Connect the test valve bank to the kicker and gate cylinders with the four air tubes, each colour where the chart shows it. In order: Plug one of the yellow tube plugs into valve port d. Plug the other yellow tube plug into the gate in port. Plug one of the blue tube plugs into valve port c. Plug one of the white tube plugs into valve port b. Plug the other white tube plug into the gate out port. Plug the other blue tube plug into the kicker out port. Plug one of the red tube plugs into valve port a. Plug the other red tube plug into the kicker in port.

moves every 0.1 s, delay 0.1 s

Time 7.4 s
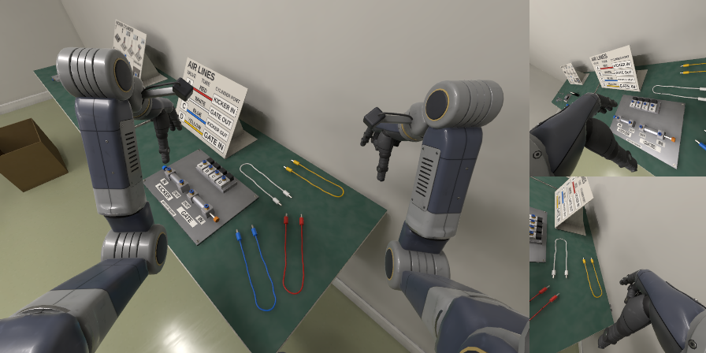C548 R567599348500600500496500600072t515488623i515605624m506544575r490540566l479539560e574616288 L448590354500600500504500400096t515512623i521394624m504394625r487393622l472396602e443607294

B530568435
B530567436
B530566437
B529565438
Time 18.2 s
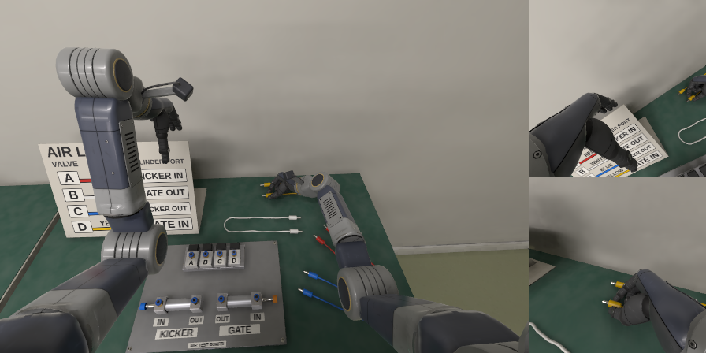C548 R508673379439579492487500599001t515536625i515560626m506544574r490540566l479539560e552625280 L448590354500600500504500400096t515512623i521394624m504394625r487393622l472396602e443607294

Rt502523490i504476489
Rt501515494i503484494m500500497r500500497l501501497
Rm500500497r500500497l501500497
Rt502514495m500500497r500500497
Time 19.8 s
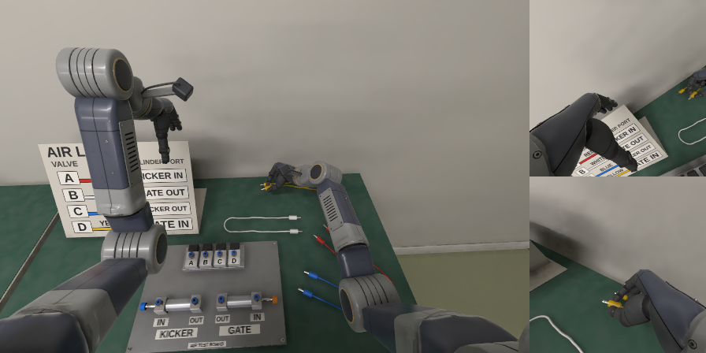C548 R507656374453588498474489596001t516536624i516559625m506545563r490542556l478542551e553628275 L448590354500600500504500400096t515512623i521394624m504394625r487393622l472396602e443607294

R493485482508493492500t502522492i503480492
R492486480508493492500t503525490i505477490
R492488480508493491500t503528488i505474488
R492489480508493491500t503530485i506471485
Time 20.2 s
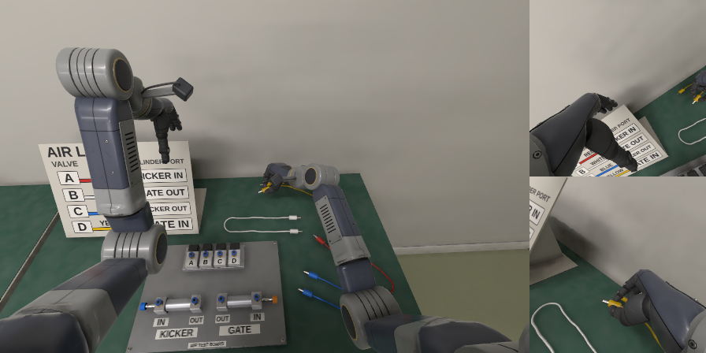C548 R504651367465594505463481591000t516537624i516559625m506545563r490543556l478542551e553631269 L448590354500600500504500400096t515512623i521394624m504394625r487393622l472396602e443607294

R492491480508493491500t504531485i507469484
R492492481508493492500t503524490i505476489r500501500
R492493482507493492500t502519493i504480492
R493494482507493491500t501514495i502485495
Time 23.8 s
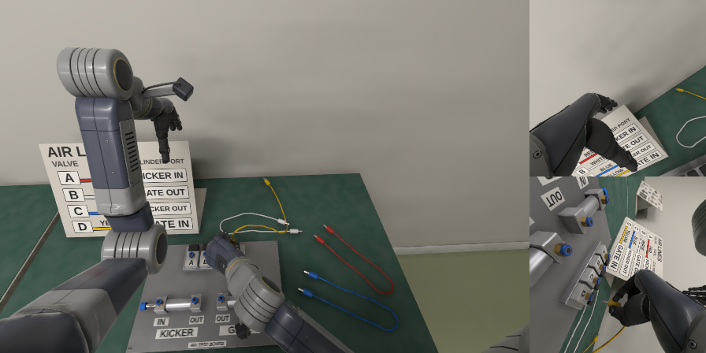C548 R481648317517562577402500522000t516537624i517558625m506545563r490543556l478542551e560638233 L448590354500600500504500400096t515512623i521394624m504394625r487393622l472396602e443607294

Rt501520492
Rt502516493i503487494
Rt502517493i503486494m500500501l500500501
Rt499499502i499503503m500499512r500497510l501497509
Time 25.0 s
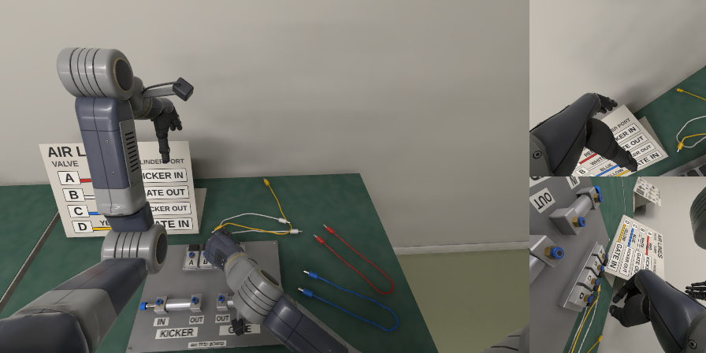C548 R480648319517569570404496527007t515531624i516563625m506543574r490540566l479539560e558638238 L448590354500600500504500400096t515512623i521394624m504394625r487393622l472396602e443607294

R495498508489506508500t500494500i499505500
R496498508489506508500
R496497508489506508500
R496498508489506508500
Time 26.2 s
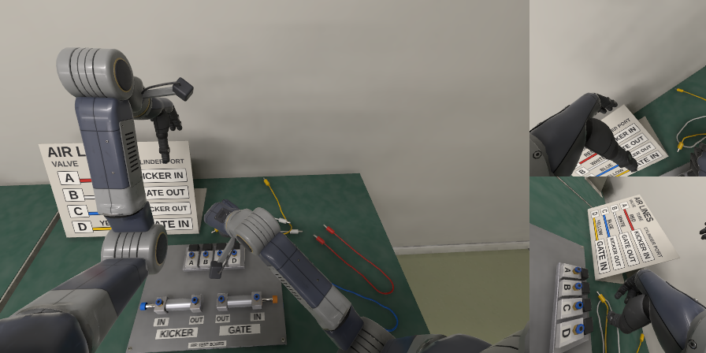C548 R474648330499597526420484558015t515526624i515567625m506543574r490540566l479539560e550635258 L448590354500600500504500400096t515512623i521394624m504394625r487393622l472396602e443607294

R497499509489506508500
R497499509489506508500
R497499509490506508500
R497499509490506508500
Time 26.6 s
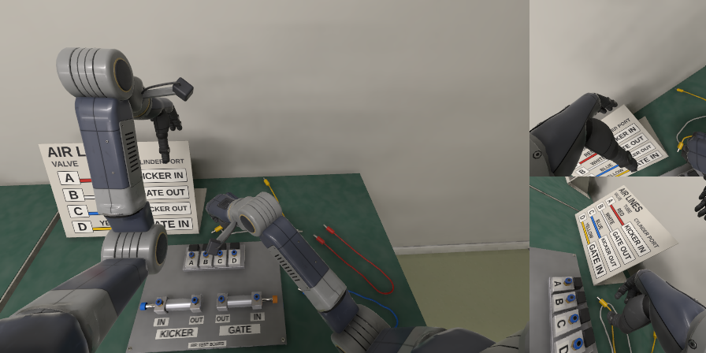C548 R472648334488599510428485567015t515526624i515567625m506543574r490540566l479539560e548634262 L448590354500600500504500400096t515512623i521394624m504394625r487393622l472396602e443607294

R497499509489506508500
R497501509489506508500
R498504510490506508500
R498509509490506508500
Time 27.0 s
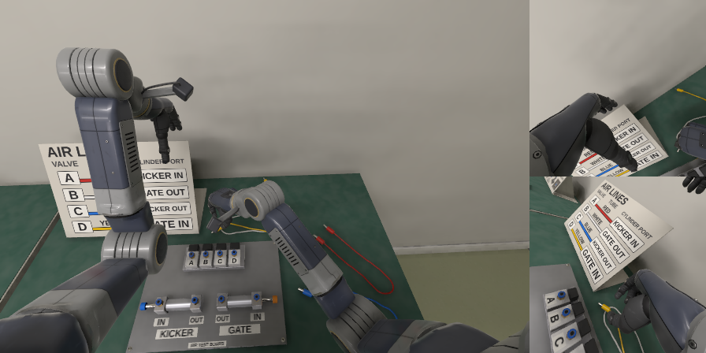C548 R470649338477597495436488576015t515526624i515567625m506543574r490540566l479539560e547632266 L448590354500600500504500400096t515512623i521394624m504394625r487393622l472396602e443607294

R497513509489507509500
R497518509489507509500
R497522510490506508500
R498523509491506507500
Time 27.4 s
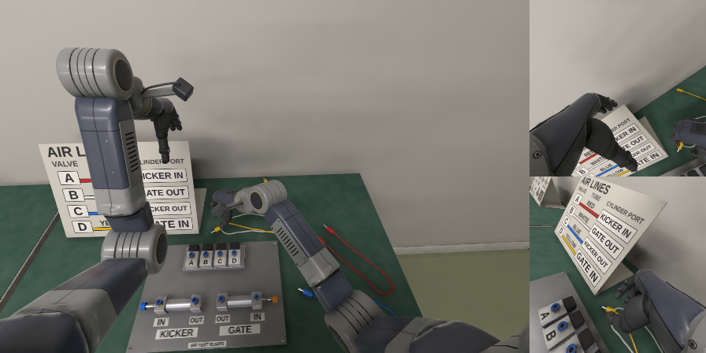C548 R468657342464591482445494583015t515526624i515567625m506543574r490540566l479539560e546631268 L448590354500600500504500400096t515512623i521394624m504394625r487393622l472396602e443607294

R498521508491505507500
R498518506493504506500
R499512504495503504500
R500507502497502502500
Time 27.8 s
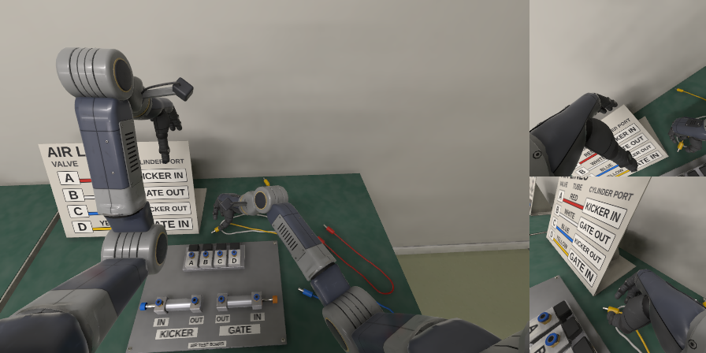C548 R466664345455585475450499587015t515526624i515567625m506543574r490540566l479539560e545630269 L448590354500600500504500400096t515512623i521394624m504394625r487393622l472396602e443607294

hold
hold
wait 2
R500501499
R500503499
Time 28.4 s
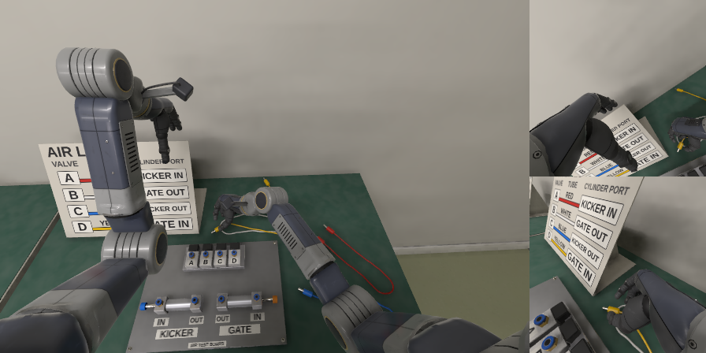C548 R466665345454585474451500587015t515526624i515567625m506543574r490540566l479539560e545630270 L448590354500600500504500400096t515512623i521394624m504394625r487393622l472396602e443607294

R500504499
R500505498
R500505498
R500505499
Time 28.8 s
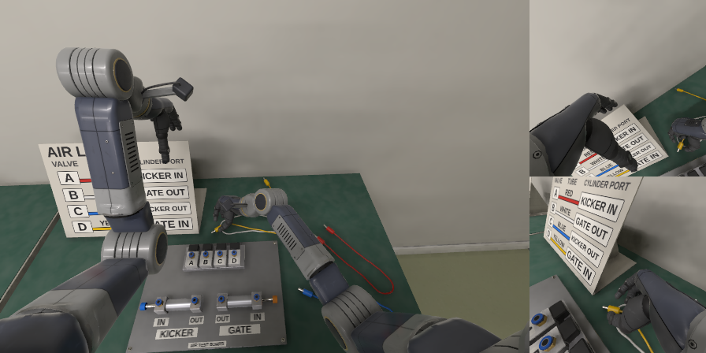C548 R466667345454585474451500587015t515526624i515567625m506543574r490540566l479539560e545630269 L448590354500600500504500400096t515512623i521394624m504394625r487393622l472396602e443607294

R501505499
R501505499
R501505499
R500504499
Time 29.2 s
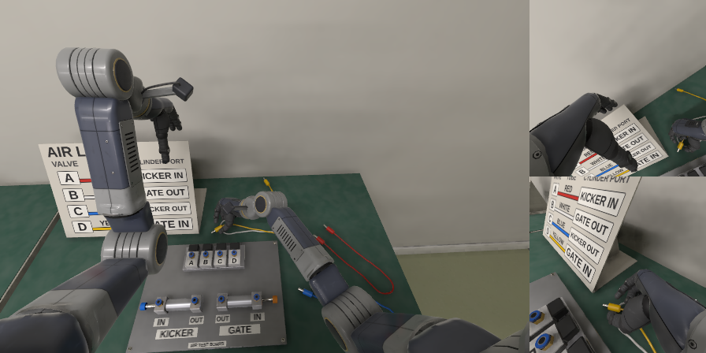C548 R466670345454585474451500587015t515526624i515567625m506543574r490540566l479539560e545630269 L448590354500600500504500400096t515512623i521394624m504394625r487393622l472396602e443607294

R500504499
R501504499
R501503499
R501502499
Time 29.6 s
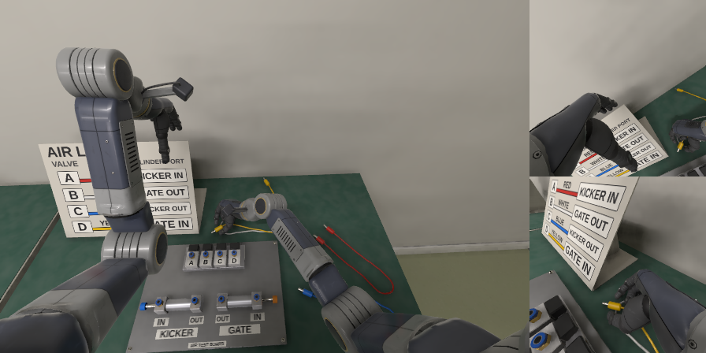C548 R466672345454585474451500587015t515526624i515567625m506543574r490540566l479539560e545631269 L448590354500600500504500400096t515512623i521394624m504394625r487393622l472396602e443607294

hold
R500501499
hold
R500501499
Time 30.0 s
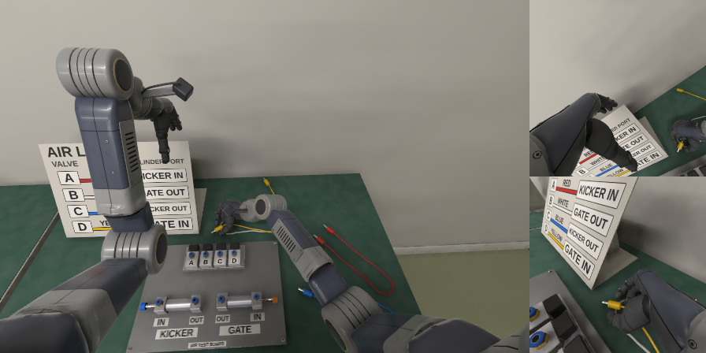C548 R466673345454585474451500587015t515525624i515567625m506543574r490540566l479539560e544630269 L448590354500600500504500400096t515512623i521394624m504394625r487393622l472396602e443607294

hold
R500499499
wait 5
Rt500502500i500498500
R501500498t500504500i500496500
Rt500504500i500496500
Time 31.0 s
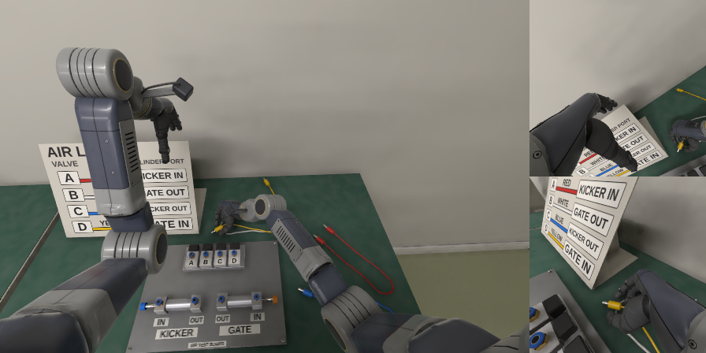C548 R466673345454585474451500587014t515526624i515566625m506543574r490540566l479539560e544630269 L448590354500600500504500400096t515512623i521394624m504394625r487393622l472396602e443607294

R501499499t499504500i500496500
Rt499504500i500496500
Ri500496500
Rt500503500i501495500
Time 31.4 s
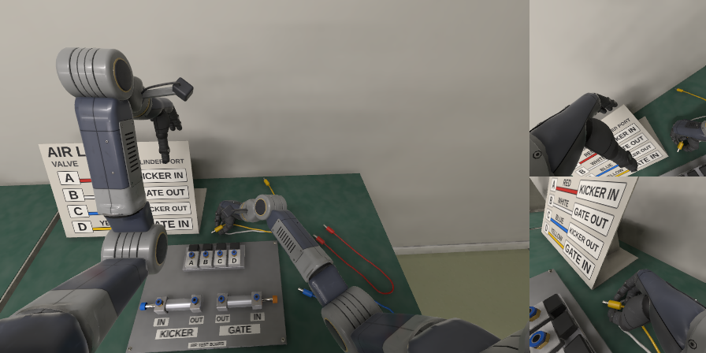C548 R466673345454585474451500587007t515531624i515561625m506543574r490540566l479539560e544631269 L448590354500600500504500400096t515512623i521394624m504394625r487393622l472396602e443607294

Rt500504500i501495500
Ri501495500
Rt500502499i500497499
Rt500506498i501493497m500500498r500500498l500501498
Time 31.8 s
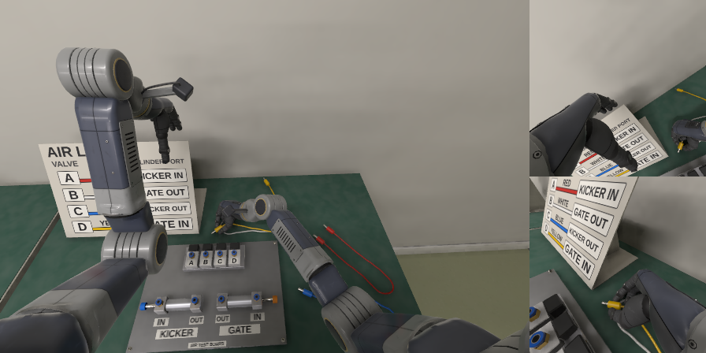C548 R466673345454585474451500587003t515532625i516558626m506543574r490540566l479539560e544631269 L448590354500600500504500400096t515512623i521394624m504394625r487393622l472396602e443607294

Ri501494497m500500497r500500497l501500497
Rt500505499i500496499m500500497
Rm500500497r500500497l500500498
Rm500500497
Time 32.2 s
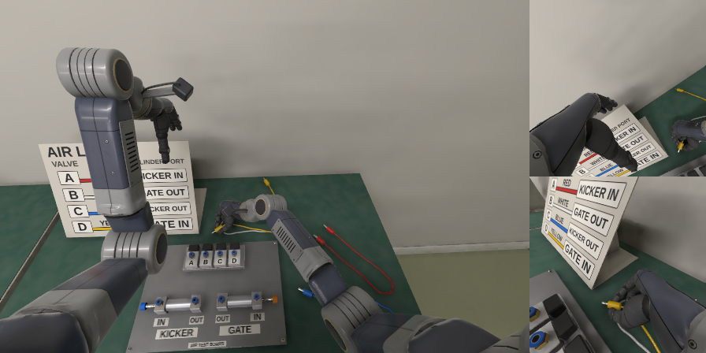C548 R466673345454585474451500587003t515533624i516558625m507544571r490540563l480539557e544631269 L448590354500600500504500400096t515512623i521394624m504394625r487393622l472396602e443607294

Rr500501498l500501499
R501498499
R501497499
R500495499
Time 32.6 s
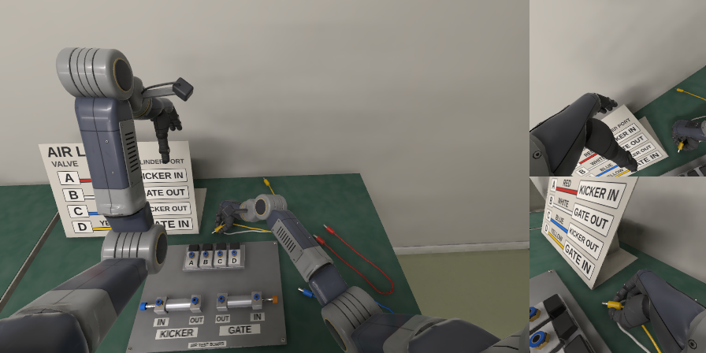C548 R466672345454585474451500587003t515533624i516558626m507544569r490541561l479540556e545631269 L448590354500600500504500400096t515512623i521394624m504394625r487393622l472396602e443607294

R500493499
R500491499
R501490499
R501488499
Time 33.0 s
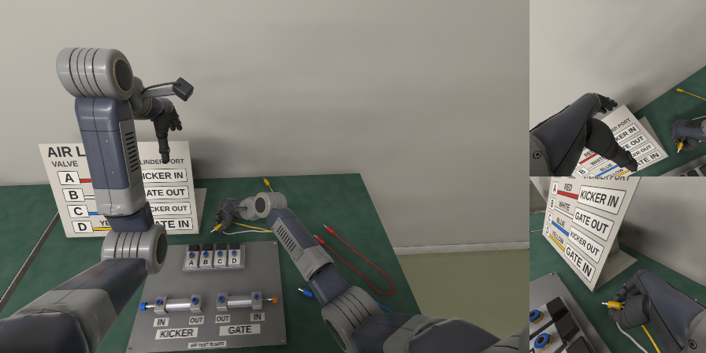C548 R466669345454585474451500587003t515533624i516558626m507544569r490541561l479540556e545630269 L448590354500600500504500400096t515512623i521394624m504394625r487393622l472396602e443607294

R501488499
R501489500
R501490500
R500494499
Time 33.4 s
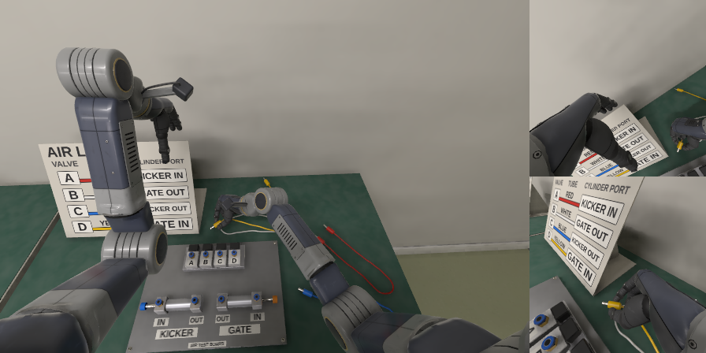C548 R466665345454585474451500587003t515533624i516558626m507544569r490541561l479540556e545630270 L448590354500600500504500400096t515512623i521394624m504394625r487393622l472396602e443607294

R500497499
hold
hold
hold
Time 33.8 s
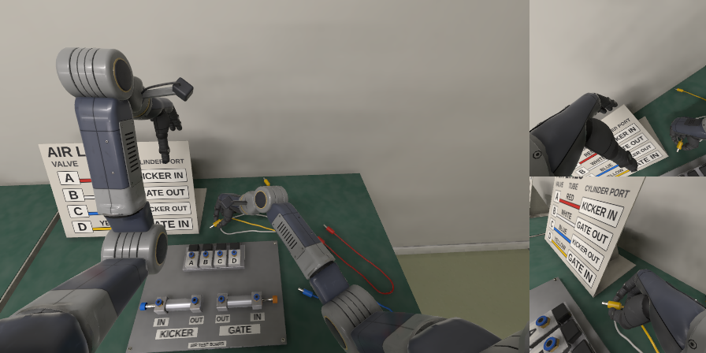C548 R466664345454585474451500587003t515533624i516558626m507544569r490541561l479540556e545630270 L448590354500600500504500400096t515512623i521394624m504394625r487393622l472396602e443607294

hold
R502495496503499499500
R503490494505497497500
R503485491508495495500
R504482489510494493500
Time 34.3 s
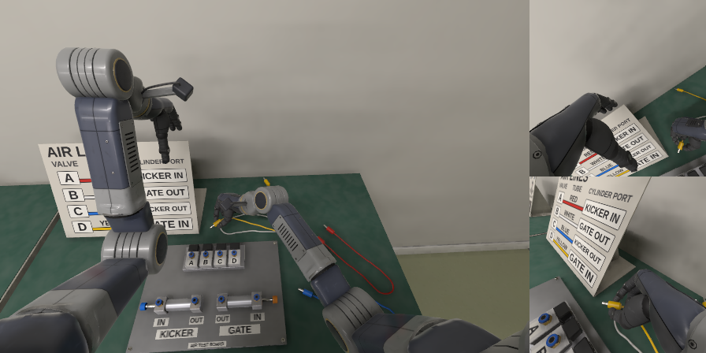C548 R467661344457588478449497586003t515533624i516558626m507544569r490541561l479540556e545631268 L448590354500600500504500400096t515512623i521394624m504394625r487393622l472396602e443607294

R505482487511493492500
R505482488512493492500t501505499l500500499
R504485488512493493500m500500499
R504487488511494493500
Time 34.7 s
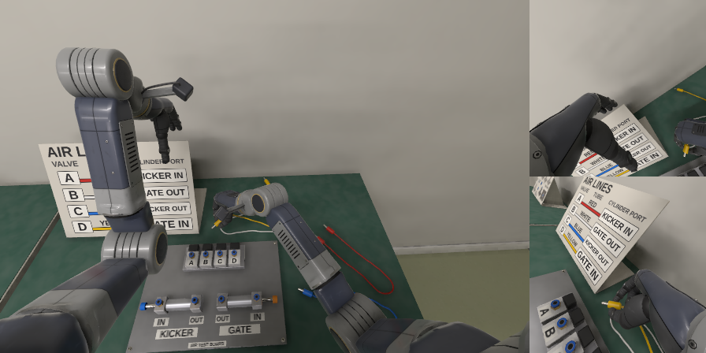C548 R469654339470595490440489579003t515533624i516558626m507544569r490541561l479540555e547633265 L448590354500600500504500400096t515512623i521394624m504394625r487393622l472396602e443607294

R504489488511494492500
R504492488511493492500
R504494488511493493500
R505495489511493493500
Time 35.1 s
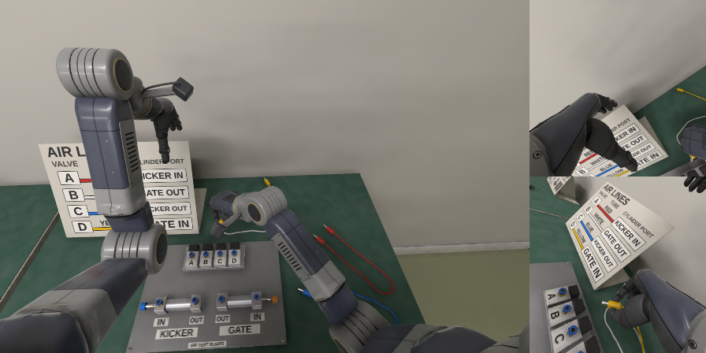C548 R471650335481598504431484570003t516533624i516558626m507544568r490541561l479540555e549634262 L448590354500600500504500400096t515512623i521394624m504394625r487393622l472396602e443607294

R505495489512493492500
R505496488512494492500
R504496488511494493500
R504496488511493493500
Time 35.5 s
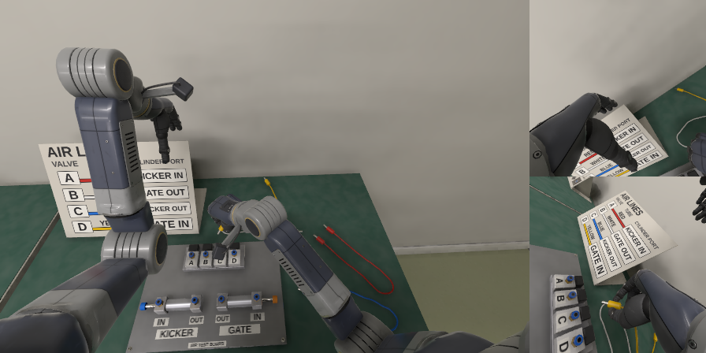C548 R474648331491598520422481560003t516533624i516558626m507544568r490541561l479540555e550635257 L448590354500600500504500400096t515512623i521394624m504394625r487393622l472396602e443607294

R504496488511493492500
R504497489511494492500
R504498488511494493500
R505498488512493493500
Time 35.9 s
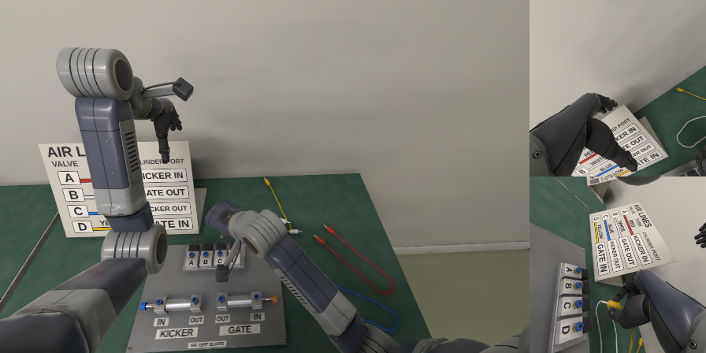C548 R475647327499593536414481548003t516533624i516558626m507544568r490541561l479540555e552637251 L448590354500600500504500400096t515512623i521394624m504394625r487393622l472396602e443607294

R505499488512493492500
R505499489511494492500
R504499489511494493500
R504500489512493493500
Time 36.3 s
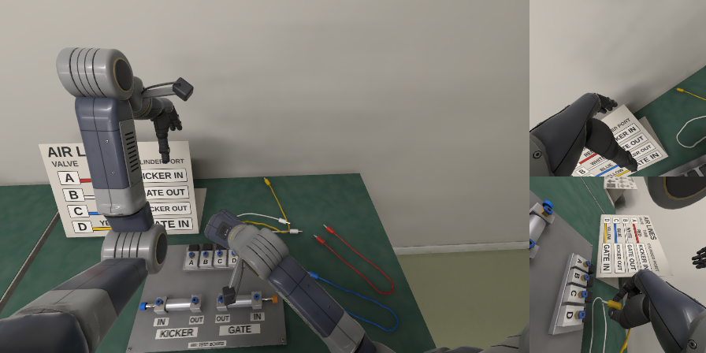C548 R477646323505585552408484536003t516533624i516558626m507544568r490541561l479540555e555638244 L448590354500600500504500400096t515512623i521394624m504394625r487393622l472396602e443607294

R504504489512493492500
R504507489511494492500
R504509490510494494500
R503510492509495495500
